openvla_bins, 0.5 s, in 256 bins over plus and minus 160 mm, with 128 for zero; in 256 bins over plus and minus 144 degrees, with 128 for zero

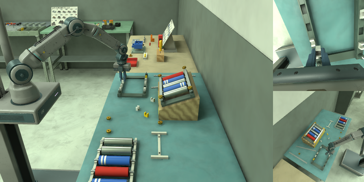R -95 -80 1689, 3 89 46, 97 7 -21, 13. Base. Camera 1637, -3 -89 -46

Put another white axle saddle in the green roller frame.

119 126 182 128 122 125 17 128 128 128
